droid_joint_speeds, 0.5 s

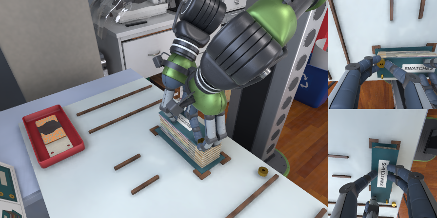R joints -46 15 59 -33 -44 -126, 462 117 98, 0 0 -100, -98 -18 0, 20, tips 0 -19 146, 12 18 147, -12 17 146. L joints 9 8 68 37 -89 68, 481 219 96, 1 2 -100, -14 -99 -2, 7, tips 0 12 146, 12 -11 147, -12 -12 147. Torso joints 815. Base. Camera 749 465 446, -46 -66 -60, -81 59 -3

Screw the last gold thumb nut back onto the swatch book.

[0.00, 0.00, 0.00, 0.00, 0.00, 0.00, 0.84, 0.000, 0.000, 0.000, 0.000, 0.000, 0.000, 0.000, 0.000, 0.000, 0.00, 0.00, 0.01, 0.00, -0.01, 0.00, 0.97, 0.000, 0.000, 0.000, 0.000, 0.000, 0.000, 0.000, 0.000, 0.000, 0.000, 0.000, 0.000, 0.000]
